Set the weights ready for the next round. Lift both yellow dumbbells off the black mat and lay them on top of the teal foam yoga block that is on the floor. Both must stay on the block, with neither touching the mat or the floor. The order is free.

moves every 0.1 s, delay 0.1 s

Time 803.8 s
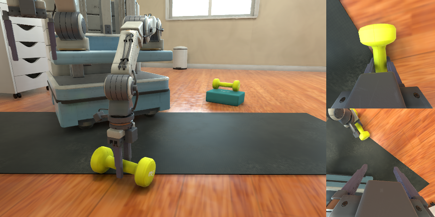C517 R412508399500600500414500448080e407399456 L471587385500600501461501408031e477483446

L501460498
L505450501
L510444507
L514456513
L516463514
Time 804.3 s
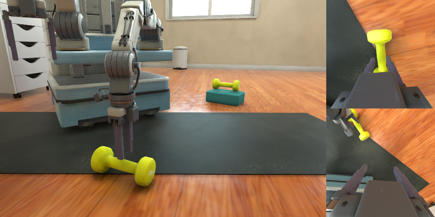C517 R412507399500600500414500448080e407399456 L473569386500600499461499408034e478464447

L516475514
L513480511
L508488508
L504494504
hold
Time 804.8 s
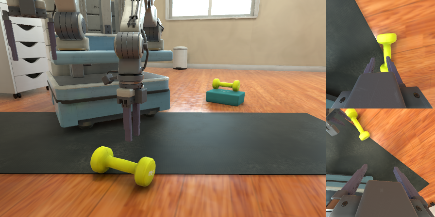C517 R412507399500600500414500448080e407399456 L478561391500600500461500408033e481454449

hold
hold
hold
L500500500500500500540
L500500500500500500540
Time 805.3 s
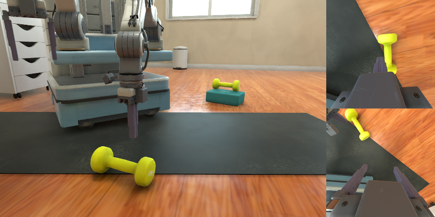C517 R412507399500600500414500448080e407399456 L478561391500600500461500408009e481454449

L500500500500500500540
L500500500500500500540
L500500500500500500531
hold
L497501498
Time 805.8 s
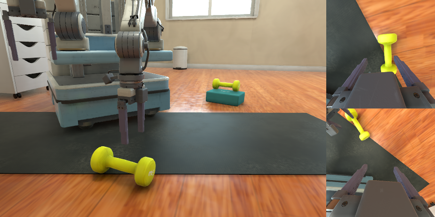C517 R412507399500600500414500448080e407399456 L478561391500600500461500408080e481454449

L491504494
L485511489
L479521485
L480534485
L486547490
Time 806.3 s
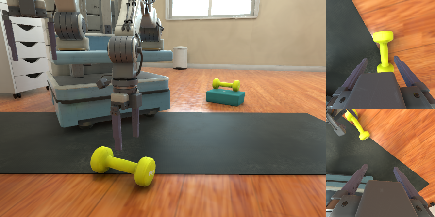C517 R412507399500600500414500448080e407399456 L473567386500600500461500408080e477463447

L494552495
L498548499
L499539500
L500529500
L500520500
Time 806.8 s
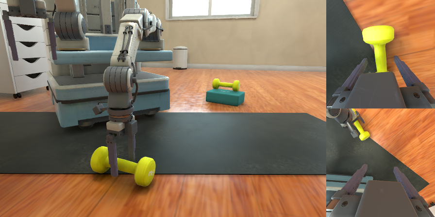C517 R412507399500600500414500448080e407399456 L471585385500600501461500408080e476481446

hold
hold
hold
hold
L500500500500500500460
